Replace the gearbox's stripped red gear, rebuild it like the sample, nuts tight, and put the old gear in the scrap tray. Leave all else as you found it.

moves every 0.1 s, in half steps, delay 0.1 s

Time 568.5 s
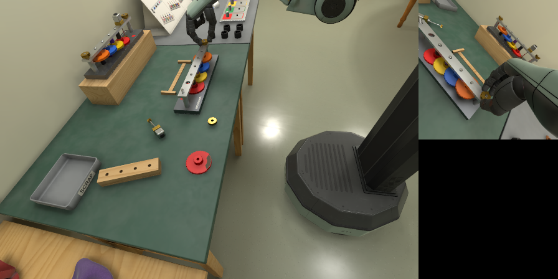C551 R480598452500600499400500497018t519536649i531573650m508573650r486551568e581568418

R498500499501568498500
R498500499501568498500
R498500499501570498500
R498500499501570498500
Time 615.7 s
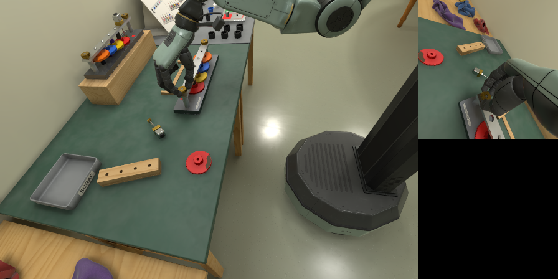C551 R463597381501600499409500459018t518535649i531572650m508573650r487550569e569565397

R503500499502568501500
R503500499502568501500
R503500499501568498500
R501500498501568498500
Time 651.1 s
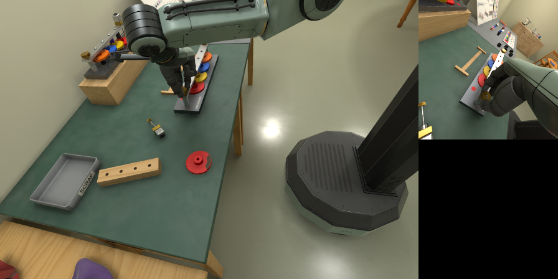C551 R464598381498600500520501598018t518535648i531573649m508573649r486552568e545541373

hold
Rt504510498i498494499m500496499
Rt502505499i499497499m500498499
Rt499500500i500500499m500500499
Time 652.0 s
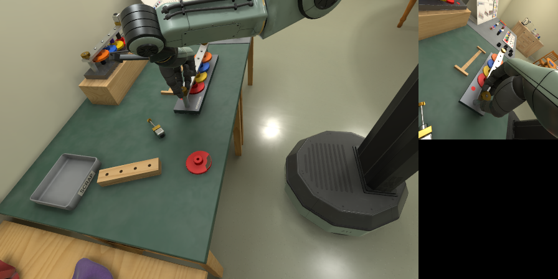C551 R464598381499600499520501598022t518533648i531575650m508574650r486552567e544540373

Rt501494500i500508500m500511500r500498506
Rt501496500m500507500r501497508
Rt501499500r501497508
R500500500500484500500r500499506
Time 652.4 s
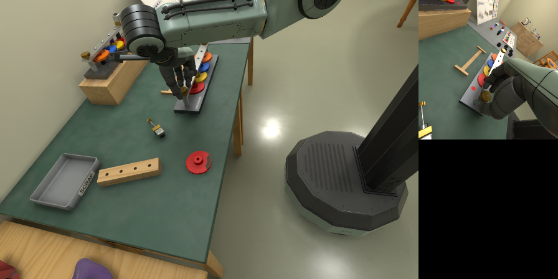C551 R464598381499600499520501598036t519528648i531582649m508584650r487549574e544540373

R500500500500458500500r500500504
R501500498500444500500r500500503
R501500498502438501500r500500502
R500502500502428501500
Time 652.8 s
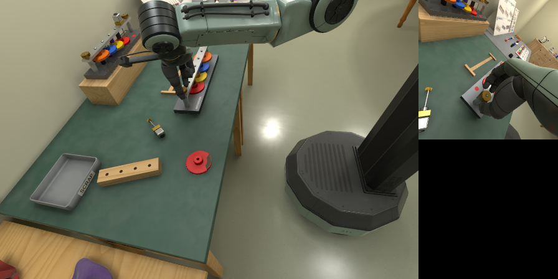C551 R463598380500600499488501599036t519528648i531583649m508584650r487548579e552549374

R500502500500422500500
R502500501499422502500
R501500503499424502500
R502500501499424502500
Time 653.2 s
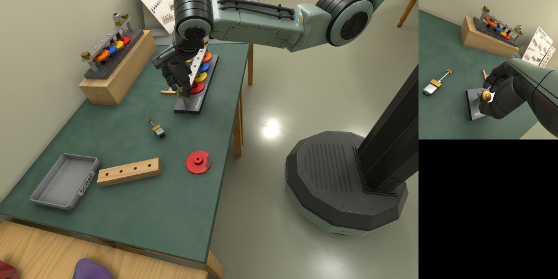C551 R464598381500600499434501575036t519528648i531583649m508584650r487548580e565561380

R500500500499426502500
R500500500499430502500
R500500500497432501500
R500500500497432501500
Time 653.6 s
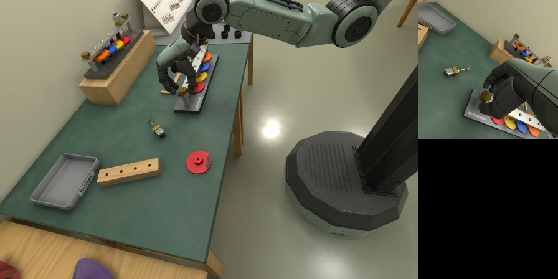C551 R463598381500600500404500529036t519528648i531583649m508584650r487548580e574567387

R499500502497430501500
R499500502498432499500
R498500499498432499500
R498500499497432501500
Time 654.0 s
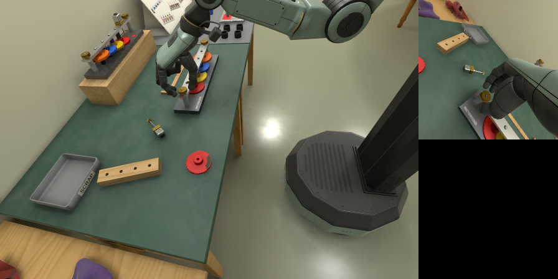C551 R463598381501600501403501476036t519528648i531583649m508584650r487548580e573568393

R500500500497430501500
R500500500498430499500
R499500502498428499500
R499500502499424497500
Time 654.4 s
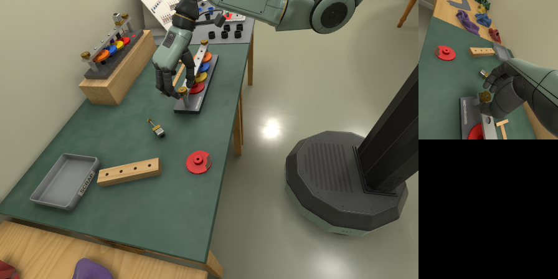C551 R463598381500600501429500429036t519528648i531583649m508584650r487548580e566563398

R498500499499424497500
R498498499497430498500
R500496500497436498500
R500496500499442497500
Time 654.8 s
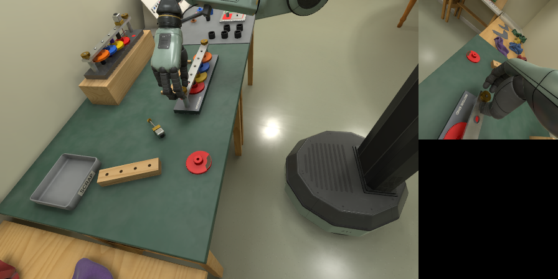C551 R462598381500600500478500402036t519528648i531583649m508584650r487548580e552551402

R500498500501464498500
R500500500500488500500
R502500501500498500500
hold
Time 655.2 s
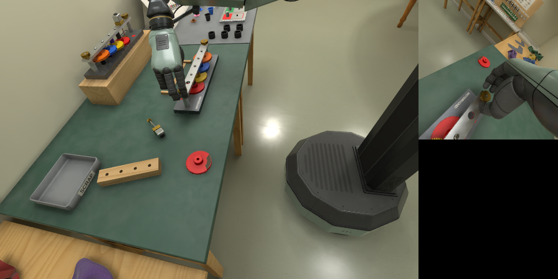C551 R462598381500600500501500400036t519528648i531583649m508584650r487548580e543542403

R500500500
Rm501499500
Rt500504500i499497500m501496500
Rm500495500
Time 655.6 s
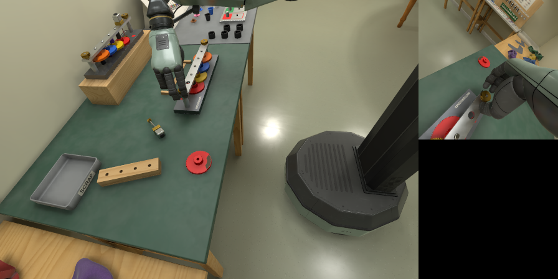C551 R462598381500600500501500400035t519529648i531583649m508583650r487548580e543542403

Ri500496500m500495500
Rt500503500i500497500m500495500
Rt500503500i500497500m500495500
Rt500503500i500496500m500495500
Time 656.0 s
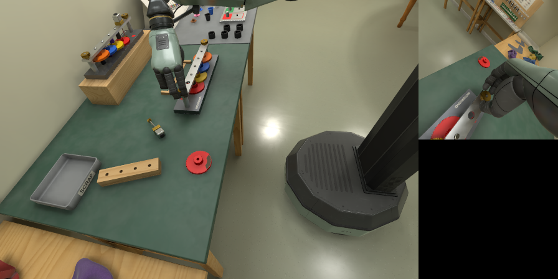C551 R462598381500600500500500400026t519533648i531578649m508577650r487548580e543542403

Rt500498500m500495500
R500500500500502500500i500496500m500500499
R500500500500524500500i500496500m500501499
R502500501500548500500i500496500
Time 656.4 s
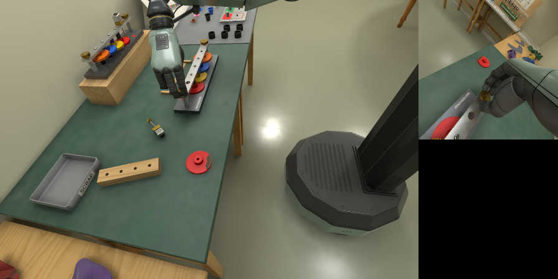C551 R462598380500600501497501400024t519531648i531574650m508574650r487548580e543542403

R503500502500558500500t500503500i499500500m500498500
R501500503500564500500t501508499i499499499m500495499r500500498
R499502502499572502500t501513497i499496498m499493498r500500496
R500502500499576502500
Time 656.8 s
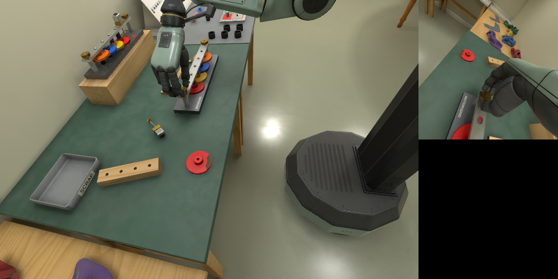C551 R463598381501600500452501412021t520534648i531574650m508574650r487548579e555554402

R500500500500574500500t501511498i499494499m499493498r500500496
R500500500500570500500r500500497
R501500498502570501500t500510498r500500497
R501502498502570501500r500501497
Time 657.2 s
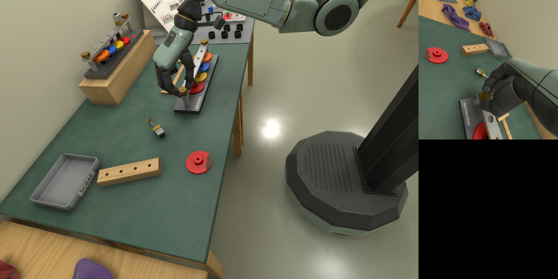C551 R463598381501600499412500452019t520535648i531573650m508573650r487548574e568564397

R502502501500568500500
R502500501500568500500i499495498r500501497
R500502500501568498500
R500502500501568498500r500501497
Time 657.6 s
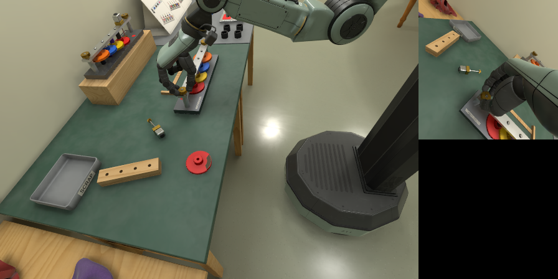C551 R463598381500600498400500504019t519535648i530573650m507573650r487550570e575568392

R500502500503568499500
R501502498503570499500
R501502498500572500500r500501499
R501500498500574500500
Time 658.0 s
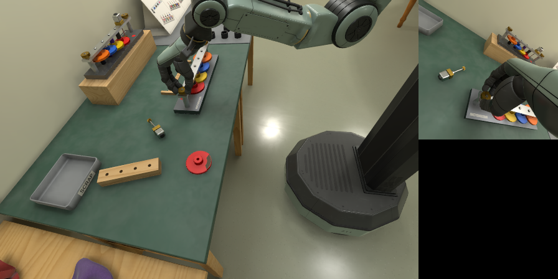C551 R463598381499600499416500554019t519535648i530573650m507573650r486550568e573567385

R499500497501576498500
R499502497499578497500
R501500498499578497500
R501500498501576498500
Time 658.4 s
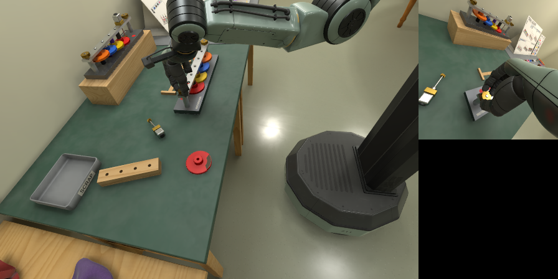C551 R463598381499600498461501592019t519535648i530573650m507573650r486551567e563559378

R501502498501568498500
R501500498499562497500
R501500498499554497500
R501500498499532497500
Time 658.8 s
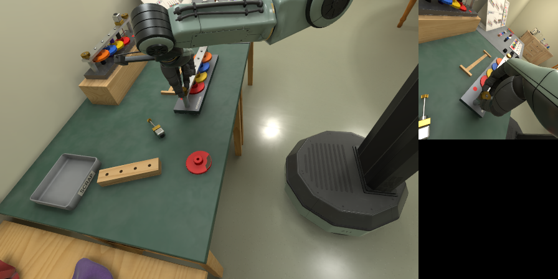C551 R464598381498600500512500599019t519536648i530573650m507573650r486551567e549545373

hold
hold
hold
Rt500505499i500497499m500497499
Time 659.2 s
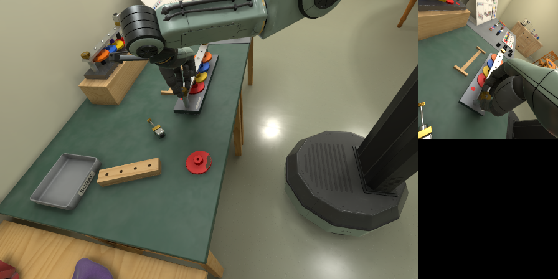C551 R464598381499600500521500598019t519535648i531574650m507573650r486551567e544540372

Rt499500500i500499500m500501500
Rt500499500i500501500
hold
Rt500499500i499501500m500501500
Rt500498500i499501500m500501500
Rt500495500i500506500m500506500r500499501
Rt500494500i500508499m500510499r500498506
Rt500497500i500508500m500507500r500497508
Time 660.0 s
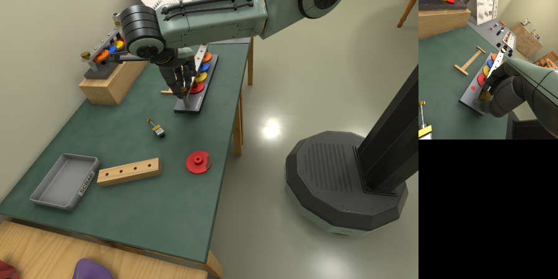C551 R464598380499600500520500598028t519531649i530579650m507578650r486551568e544540372

Ri500503500r500498508
Rm501500500r500499506
Rr500500504
R500500500499484502500i500499500
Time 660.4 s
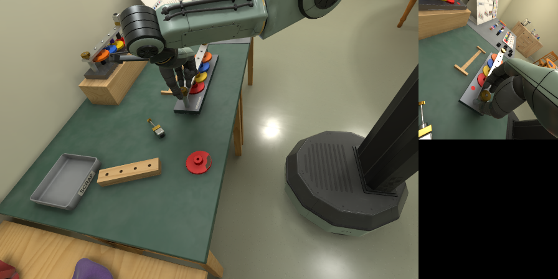C551 R464598380499600500520500598036t519529649i531584650m508584650r487548578e544540372

R500500500499458502500
R502500501500444500500r500500501
R502500501500438500500
R500502500500428500500
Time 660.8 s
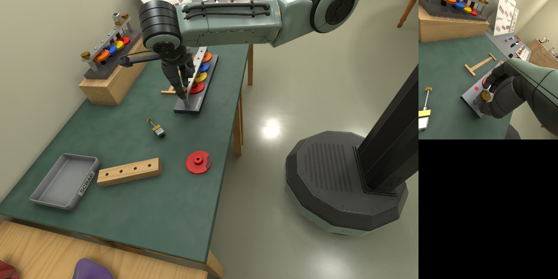C551 R464598380499600499488501599035t519529649i530583650m508583650r487548579e552549374

R500502500502422501500
R500500500501422503500
R502500501499424502500
R501502503499426502500
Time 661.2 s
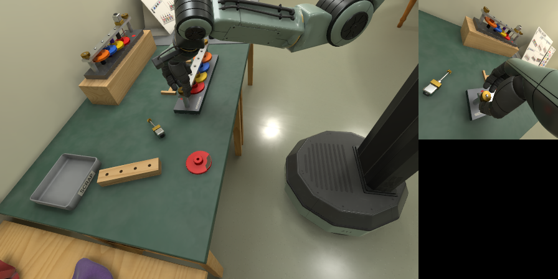C551 R464598381500600499434500575035t519529649i531583650m508583650r487548580e566561380

R499502502499428502500
R497502501500428500500
R500502500500430500500
R500500500497432501500
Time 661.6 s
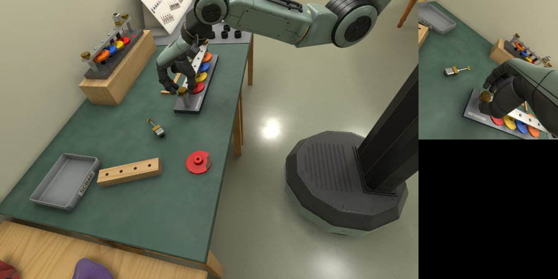C551 R463598381501600501404500528035t519529649i531583650m508583650r487548580e574567387

R500500500497432501500
R498500499497432501500
R498502499498432499500
R499502502498430499500
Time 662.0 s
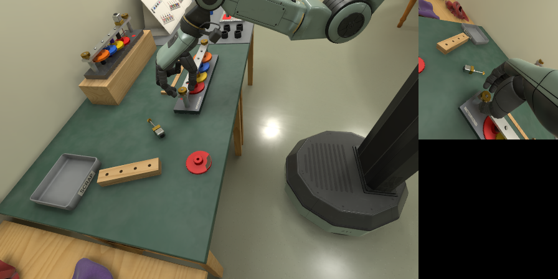C551 R463598381500600501403500476035t519529649i531583650m508583650r487548580e574568393

R500500500497430498500
R500498500497430498500
R500500500498428499500
R500500500498426499500
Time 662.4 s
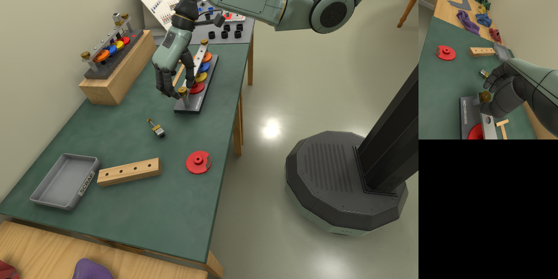C551 R463598381500600501430501429035t519529649i531583650m508583650r487548580e566563398

R500498500498426499500
R499498502499430497500
R500498500499434497500
R498496499498440499500
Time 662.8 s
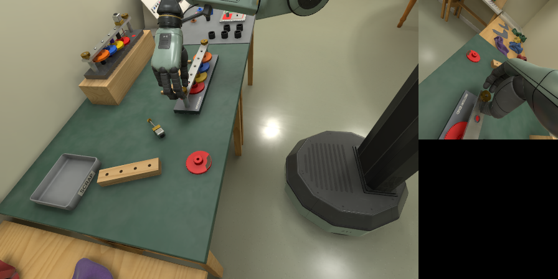C551 R462598381500600501478501403035t519529649i531583650m508583650r487548580e552551402

R500498500498464499500
R502498501499488497500
hold
hold
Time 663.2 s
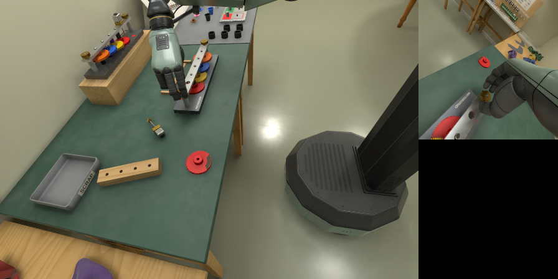C551 R462598381500600500501500400035t519529649i531583650m508583650r487548580e543542403

Rt500501500i500499500m500499500
Rt500504500i500496500m500495500
Rt500504500i500496500
Rt500504500i500496500m500495500
Rt500504500i500496500m500495500
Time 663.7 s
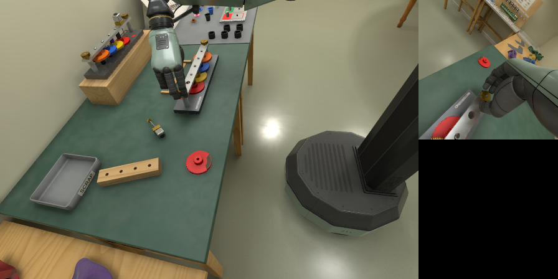C551 R462598381501600500500500400029t519532649i531580650m508580650r487548580e543541403

Rt500504500i500496500m500495500
Rt500499500i500496500m500495500
Ri500496500m499500500
R501500498500502500500i500495500m500501500
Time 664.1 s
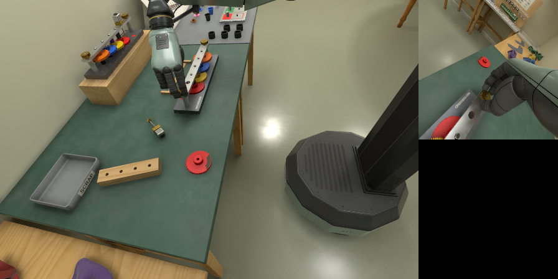C551 R463598381501600500500500400022t519534649i531576650m508575650r487548580e543541403

R500500500500524500500t500505499i500499499m500497499
R500500500500548500500t501510498i499498499m500495498r500500497
R500500500499558502500r500500496
R500500500499564502500t502509498i499496499m500496498
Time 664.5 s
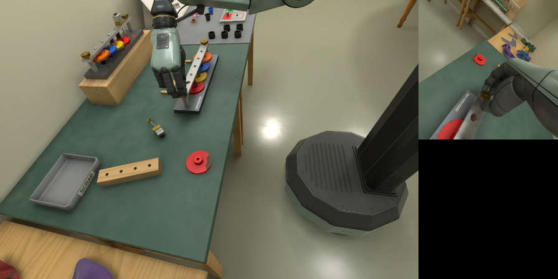C551 R463598381501600500482500402020t519535648i531574650m508574650r487548579e548548403

R501500498500572500500t502510498m500495499r500500496
R499500497500574500500t502511497i499494498m500495498
R499500497502574501500t502512497m499494498r500500497
R501500498502572501500r500501497
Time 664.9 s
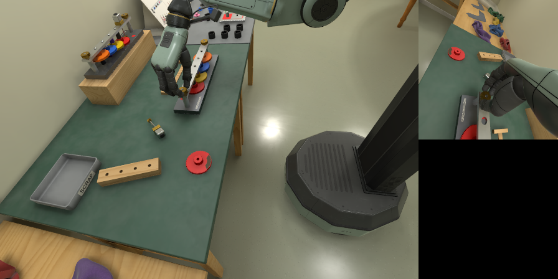C551 R463598381501600499434500425019t519535648i530573650m508573650r487548574e562560400

R501500498500570500500r500501497
R499500497500568500500m500495498r500501497
R499500497502568501500
R501500498502568501500r500501498
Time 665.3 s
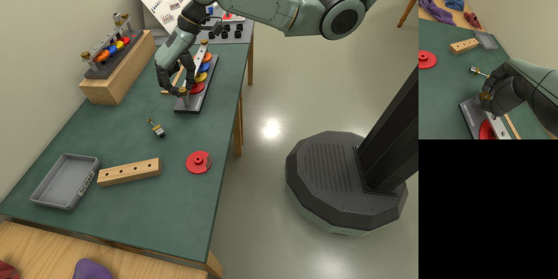C551 R463598381501600499404500471019t519535648i530573649m507573650r487549570e572567395

R501500498503568499500
R499500497501568498500
R499500497501570498500r500502499
R501500498503570499500
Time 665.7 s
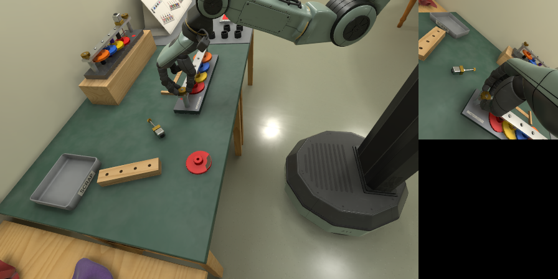C551 R463598381500600498403500523019t518536648i530574649m508573650r486550569e575568389

R501502498503570499500
R501502498501574498500
R501500498501576498500
R499500497502578497500
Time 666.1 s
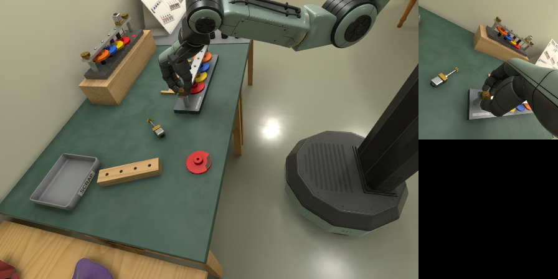C551 R464598381499600498430500571019t519536648i530574649m508573650r486552568e569564382

R499502497502580497500
R501500498501576498500
R500500500499568497500
R500500500499562497500
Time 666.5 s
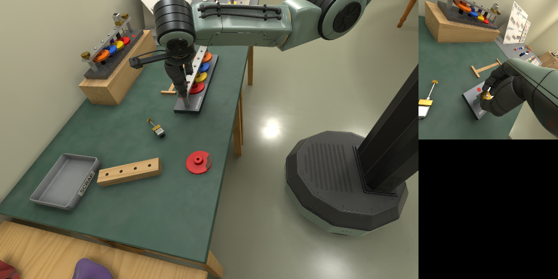C551 R464598381498600499482500598019t519536648i530574649m508573650r486552568e556553375

R500498500499554497500
R502498501501532496500
hold
Rt503509498i500496499m500495498
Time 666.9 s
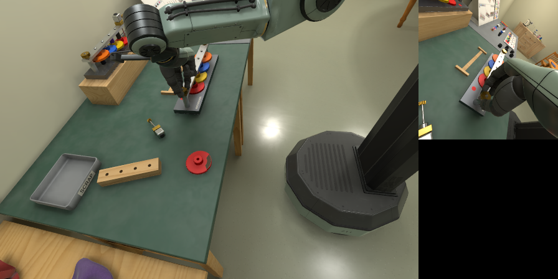C551 R464598380498600500520501598019t518536648i530574649m508573650r486552568e545541373

Rt503508498m500496498
Rt503509498m500495498
Rt502510498i499495499
Rt501505499i499498499m500498499
Rt499500500i500501500m500501500
Rt500499500
Ri500501500m500501500
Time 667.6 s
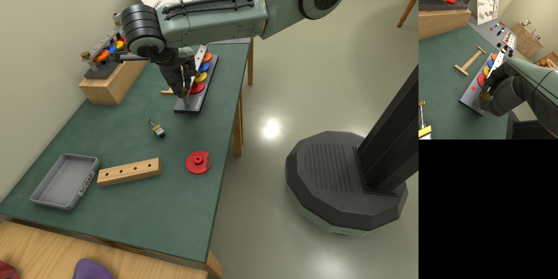C551 R464598381499600500520500598021t519534649i531575650m508574650r486552568e545540373

Rt500499500i500501500m500501500
Rt500499500i500502500m500502500
Rt500495500i500506500m500506500r500499501
Rt501494500i500507500m500508500r500498505
Rt501496500r500499506
Rt501499500r500499506
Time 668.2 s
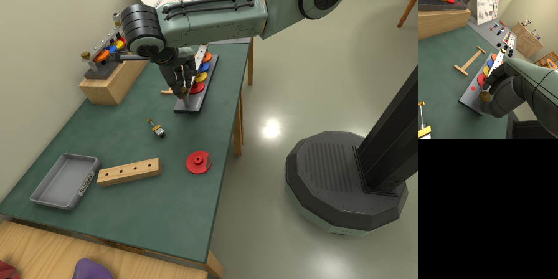C551 R464598381499600500520500598032t519530649i531580650m508580650r487551569e545540373

Rt500501500r500499506
Rr500498505
R500500500500484500500r500499504
R498500499500460500500
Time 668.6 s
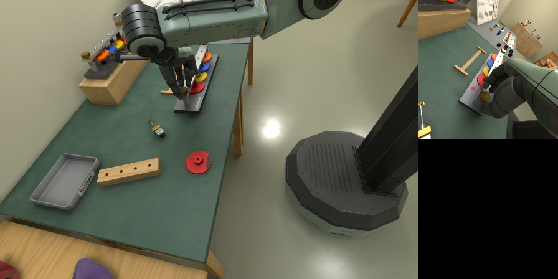C551 R464598381499600500520500598035t520529649i531583650m508583650r487549577e545540373

R500500500499446502500
R502500501499436502500
R502502501500428500500
R500502500502422501500
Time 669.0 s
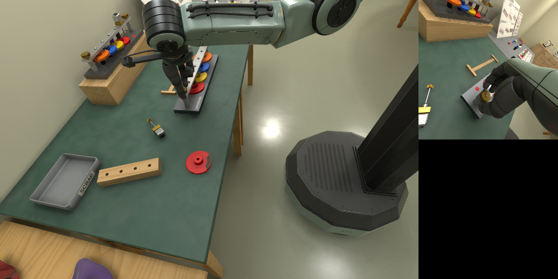C551 R464598381500600499481501598035t520529649i531583650m508583650r487549579e555552375

R500502500501422503500
R501500498499424502500
R500500500499424502500
R499502502499428502500
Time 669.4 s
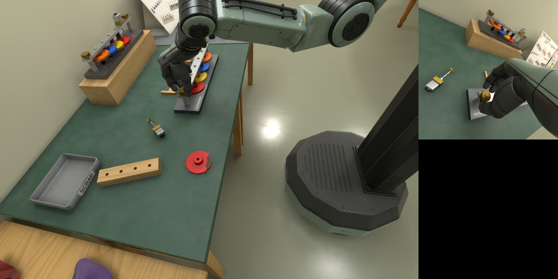C551 R464598381500600499429501570035t519529649i531583650m508583650r487549579e568564381

R500502500499430502500
R498500499497430501500
R498500499498430499500
R498502499498432499500
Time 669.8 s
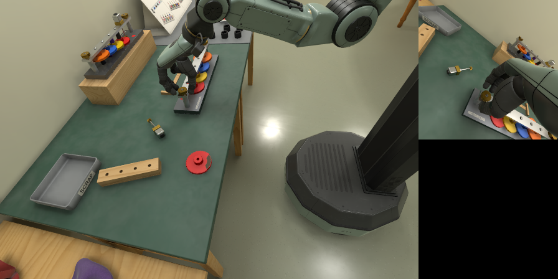C551 R463598381500600500402500522035t519529649i531583650m508583650r487549579e575568388

R497502501497432501500
R497500501497432501500
R499500502497432501500
R500500500498430499500
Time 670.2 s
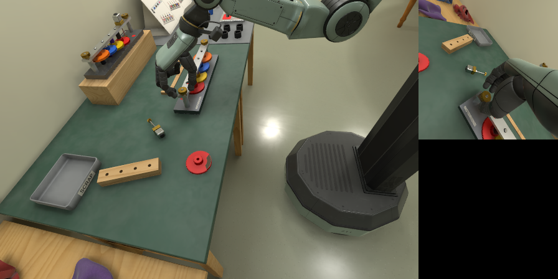C551 R463598381500600501405500469035t519529649i531583650m508583650r487549579e572567394

R500500500498430499500
R498498499498428499500
R500498500498426499500
R500498500497424498500
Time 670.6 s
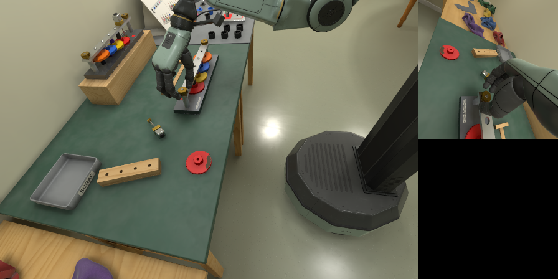C551 R463598381500600501435501424035t520529649i531583650m508583650r487549579e563561399

R500498500498430496500
R500498500499434497500
R500498500498440499500
R502496501498464499500
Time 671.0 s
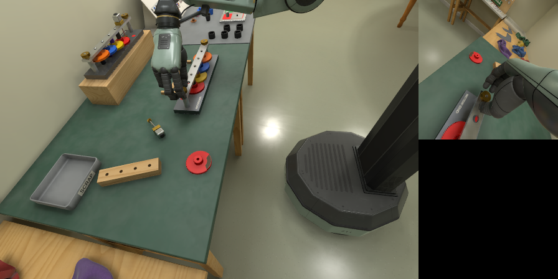C551 R462598381500600501484501401035t520529649i531583650m508583650r487549579e548548402

hold
hold
Rt500502500i500499500m500499500
R498500499t500505500i500496500m500495500
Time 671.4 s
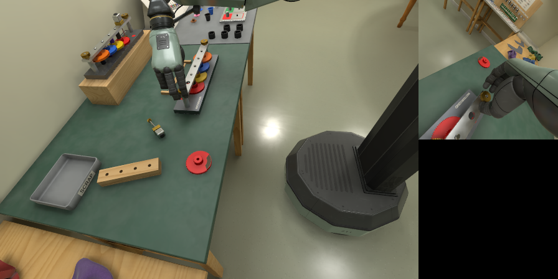C551 R463598381500600500500500400035t520529649i531583650m508583650r487549579e543542403

hold
Rt500504500i500496500m500495500
Rt500499500i500496500m500495500
Ri500496500m500495500
